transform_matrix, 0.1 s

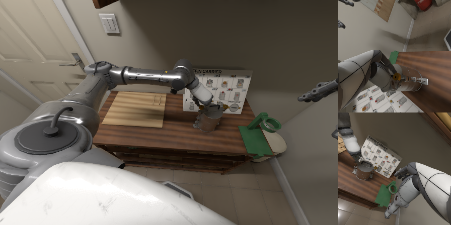R 463 -252 422, 0 0 -100, 97 25 0, 104, tips 9 -10 133, 25 112 135, 7 113 135, -11 113 131. L 569 47 202, 33 -9 -94, 26 97 0, 12, tips 15 -31 134, 17 -70 136, 7 -48 70, -11 -46 62. Base. Head 25 51. Camera 124 32 659, 57 27 -78, 43 -90 0
right matrix: -0.254 0.967 -0.004 0.463 0.967 0.254 0.000 -0.252 0.001 -0.004 -1.000 0.422; gripper: 0.104; thumb: 0.009 -0.010 0.133; index: 0.025 0.112 0.135; middle: 0.007 0.113 0.135; ring: -0.011 0.113 0.131
left matrix: -0.907 0.259 0.333 0.569 0.242 0.966 -0.093 0.047 -0.345 -0.004 -0.938 0.202; gripper: 0.012; thumb: 0.015 -0.031 0.134; index: 0.017 -0.070 0.136; middle: 0.007 -0.048 0.070; ring: -0.011 -0.046 0.062
base: 0.000 0.000 0.000
head: 0.440 0.890

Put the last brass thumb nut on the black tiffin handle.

right matrix: -0.254 0.967 -0.003 0.463 0.967 0.254 0.000 -0.252 0.000 -0.003 -1.000 0.423
left matrix: -0.907 0.259 0.333 0.568 0.241 0.966 -0.093 0.047 -0.346 -0.004 -0.938 0.199; gripper: 0.000; thumb: 0.016 -0.037 0.133; index: 0.018 -0.064 0.134
